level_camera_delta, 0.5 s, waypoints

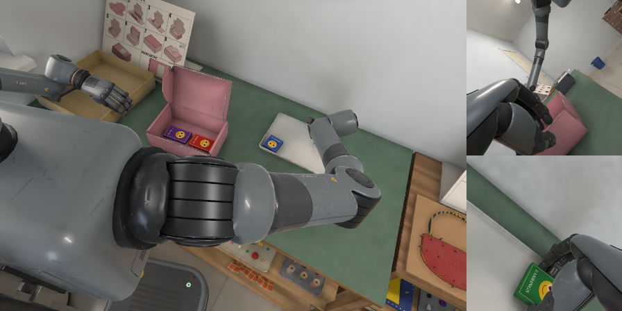R 392 750 632, 0 100 0, 47 0 88, 51, tips 17 10 124, 26 78 125, 6 78 124, -15 77 121. L -324 663 644, 60 80 -8, -70 57 42, 10, tips 17 -34 124, 25 -60 124, 6 -60 124, -14 -60 121. Base. Camera 773, 6 81 58, 100 -7 0

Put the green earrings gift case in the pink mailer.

R501460500501500500483t501524497i499486498m500492499r500498499 L499500500500500500501t500500500i500500500m500501499r500500500 B500500500
